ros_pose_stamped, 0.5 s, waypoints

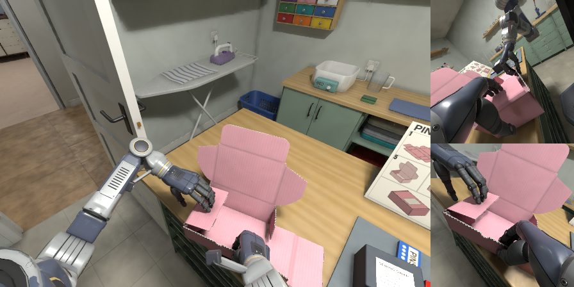R 345 23 903, 7 31 -95, 99 -11 3, 0, tips 15 40 124, 22 52 124, 4 52 125, -12 51 121, -28 49 109. L 443 167 936, -7 -40 -92, 18 90 -40, 84, tips 15 2 124, 21 -96 125, 4 -97 125, -13 -96 122, -28 -97 106. Base. Head 14 40. Camera 113 21 1489, 74 18 -65, 24 -97 0
right_pose: {position: {x: 0.3449, y: 0.0227, z: 0.9030}, orientation: {x: -0.735, y: -0.659, z: -0.131, w: 0.095}}
right_gripper: {position: 0.0000}
right_thumb: {thumb_x: 0.0150, thumb_y: 0.0403, thumb_z: 0.1239}
right_index: {index_x: 0.0218, index_y: 0.0524, index_z: 0.1245}
right_middle: {middle_x: 0.0039, middle_y: 0.0519, middle_z: 0.1253}
right_ring: {ring_x: -0.0121, ring_y: 0.0510, ring_z: 0.1212}
right_little: {little_x: -0.0275, little_y: 0.0493, little_z: 0.1087}
left_pose: {position: {x: 0.4427, y: 0.1670, z: 0.9356}, orientation: {x: -0.096, y: -0.974, z: 0.205, w: 0.014}}
left_gripper: {position: 0.0835}
left_thumb: {thumb_x: 0.0148, thumb_y: 0.0022, thumb_z: 0.1243}
left_index: {index_x: 0.0209, index_y: -0.0960, index_z: 0.1251}
left_middle: {middle_x: 0.0039, middle_y: -0.0966, middle_z: 0.1251}
left_ring: {ring_x: -0.0127, ring_y: -0.0965, ring_z: 0.1219}
left_little: {little_x: -0.0277, little_y: -0.0972, little_z: 0.1061}
base: {forward: 0.0000, left: 0.0000, turn_left: 0.000}
head: {pan: 0.244, tilt: 0.702}

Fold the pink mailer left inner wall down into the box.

right_pose: {position: {x: 0.3445, y: 0.0231, z: 0.8971}, orientation: {x: -0.737, y: -0.657, z: -0.127, w: 0.096}}
right_thumb: {thumb_x: 0.0169, thumb_y: 0.0724, thumb_z: 0.1069}
right_index: {index_x: 0.0193, index_y: 0.0346, index_z: 0.1155}
right_middle: {middle_x: 0.0047, middle_y: 0.0429, middle_z: 0.1210}
right_ring: {ring_x: -0.0113, ring_y: 0.0460, ring_z: 0.1191}
right_little: {little_x: -0.0266, little_y: 0.0478, little_z: 0.1081}
left_pose: {position: {x: 0.4404, y: 0.1688, z: 0.9344}, orientation: {x: -0.082, y: -0.976, z: 0.202, w: 0.017}}
left_gripper: {position: 0.0816}
left_thumb: {thumb_x: 0.0148, thumb_y: 0.0020, thumb_z: 0.1243}
left_index: {index_x: 0.0209, index_y: -0.0964, index_z: 0.1252}
left_middle: {middle_x: 0.0034, middle_y: -0.0926, middle_z: 0.1260}
left_ring: {ring_x: -0.0126, ring_y: -0.0967, ring_z: 0.1218}
left_little: {little_x: -0.0278, little_y: -0.0974, little_z: 0.1060}
base: {forward: 0.0002, left: -0.0001, turn_left: 0.000}
